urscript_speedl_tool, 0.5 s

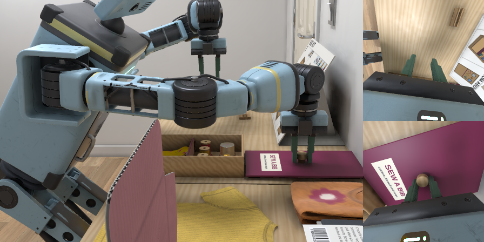R 291 438 1052, 0 100 0, 99 0 -14, 27. L 79 284 1415, 0 100 0, 99 0 -16, 40. Base. Camera 467, -1 29 96, 100 5 0

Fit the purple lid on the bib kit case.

speedl(in_tool([0.001, -0.024, -0.148, 0.00, 0.00, 0.00]), a=5) # right
rq_move(255) # right
speedl(in_tool([0.000, 0.000, 0.000, 0.00, 0.00, 0.00]), a=5) # left
rq_move(163) # left
set_base([0.000, 0.000, 0.000])
